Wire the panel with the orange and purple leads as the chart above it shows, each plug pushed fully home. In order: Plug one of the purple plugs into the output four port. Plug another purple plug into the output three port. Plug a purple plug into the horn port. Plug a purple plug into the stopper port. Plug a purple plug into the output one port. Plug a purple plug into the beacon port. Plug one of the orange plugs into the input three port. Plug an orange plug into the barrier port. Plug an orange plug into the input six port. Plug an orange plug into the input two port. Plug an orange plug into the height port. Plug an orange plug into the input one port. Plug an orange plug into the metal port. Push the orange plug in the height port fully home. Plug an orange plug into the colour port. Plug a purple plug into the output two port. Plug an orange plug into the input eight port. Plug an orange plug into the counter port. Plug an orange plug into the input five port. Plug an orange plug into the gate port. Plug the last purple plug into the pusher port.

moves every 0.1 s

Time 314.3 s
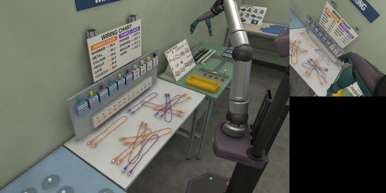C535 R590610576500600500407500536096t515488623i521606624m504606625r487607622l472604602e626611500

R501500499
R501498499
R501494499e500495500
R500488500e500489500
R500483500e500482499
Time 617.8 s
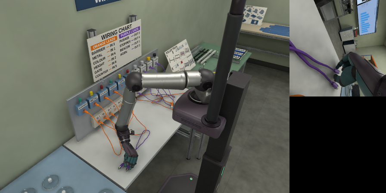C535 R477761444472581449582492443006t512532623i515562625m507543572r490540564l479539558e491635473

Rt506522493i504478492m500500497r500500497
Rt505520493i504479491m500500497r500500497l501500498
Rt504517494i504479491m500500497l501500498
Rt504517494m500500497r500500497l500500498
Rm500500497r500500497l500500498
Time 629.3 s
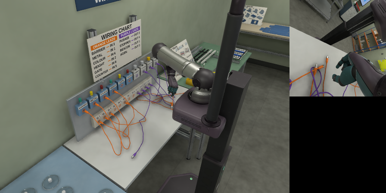C535 R553733590472595488546503411011t515528624i515566625m506543574r490541566l478539560e526631553

R517515502487462501500
R513525501490468500500
R509531500494477500500
R505532500497485499500
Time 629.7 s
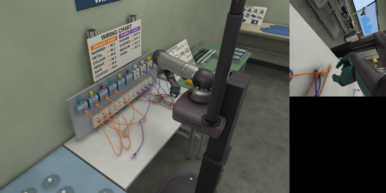C535 R558741590480592466577493437011t515528624i515566625m506543574r490541566l478539560e526642554

R502525500499492500500
R501515500
hold
R500501499
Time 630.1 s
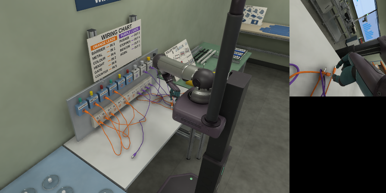C535 R559747590483591463581492442011t515528624i515566625m506543574r490541566l478539560e527648554

hold
hold
R497506498
R495514496500501500500
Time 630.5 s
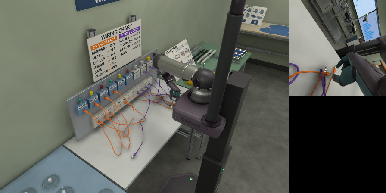C535 R559748590483592464581492442011t515528624i515566625m506543574r490541566l478539560e527648554

R493521495
R494524495
R495523497
R498520498
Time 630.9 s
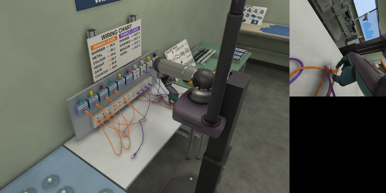C535 R556755589483591463581492442011t515528624i515566625m506543574r490541566l478539560e528654554

R499512498
hold
R500501499
hold
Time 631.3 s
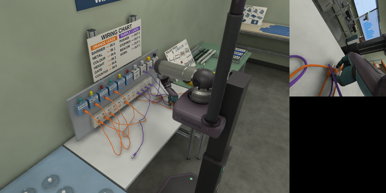C535 R556759588483591463581492442011t515528624i515566625m506543574r490541566l478539560e529656554

hold
hold
Rt500505500i500496500
hold
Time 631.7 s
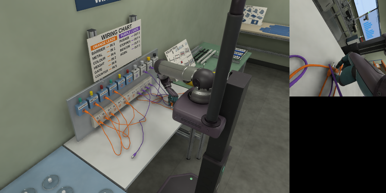C535 R556759588483591463581492442008t515530625i515564625m506543574r490541566l478539560e529656554

Rt500505500i500495500
Rt500505500i500495500
Rt500505500i500495500
Rt501506498i501494498
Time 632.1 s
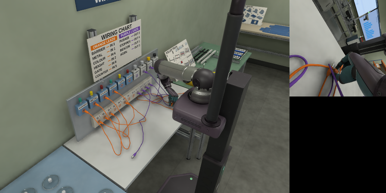C535 R556759588483591464581492442004t515533625i515561626m506543574r490541566l478539560e529656554

Rt502517494i503483494m500500497r500500498l501500498
Rt503526489i505475489r500500497
Rt503528489i505473489m500500497l501500497
Rm500500497r500500497
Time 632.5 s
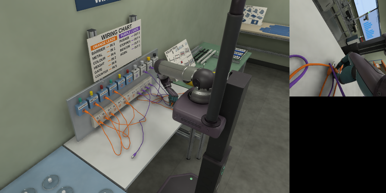C535 R556759588483591463581492442001t515536624i516559626m506544571r490541563l479539557e529656554

Rm500500497r500500497l501500497
Ri505474488m500500497
Rm500500497r500500497l500500498
Ri505473488m500500497l500500498
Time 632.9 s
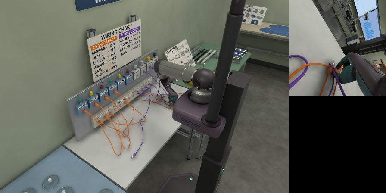C535 R556759588483591463581492442001t515536624i516559626m506544568r490540560l479539554e529656554

R500498498
R499491494m500500497r500501498l500501498
R497481489500502500500
R492470482500509502500
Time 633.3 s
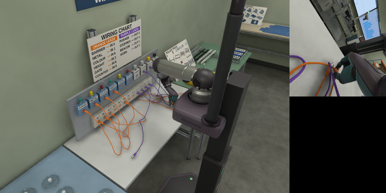C535 R555755587482591464580492441001t515536624i516559626m507544565r490541557l479540552e527654553

R486463476500518504500m500501498r500501499l500501499
R481463472501528507500
R477468471502536508500
R473475474503540509500r499501499l500501499
